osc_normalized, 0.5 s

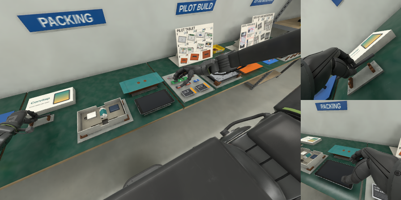R 422 -333 191, 0 65 -76, 100 0 0, 50, tips 13 8 105, 18 71 106, 3 71 105, -10 71 102, -23 73 92. L 629 415 48, 47 1 -88, -88 0 -47, 5, tips 13 -30 104, 20 -47 105, 5 -48 105, -8 -34 51, -17 -33 47. Base. Camera 122 -32 524, 58 -27 -77, -43 -91 0

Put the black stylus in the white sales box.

[0.000, 0.000, 0.000, 0.000, 0.000, 0.000, -0.24, 0.000, 0.000, 0.000, 0.000, 0.000, 0.000, 0.000, 0.000, 0.000, 0.000, 0.000, 0.000, 0.000, 0.000, 0.000, -0.002, -0.001, 0.013, 0.000, 0.000, 0.000, 1.00, 0.000, 0.006, 0.002, 0.000, 0.000, 0.000, 0.001, 0.006, -0.004, -0.006, -0.005, -0.007, -0.001, -0.007, -0.004, 0.000, 0.000, 0.000]
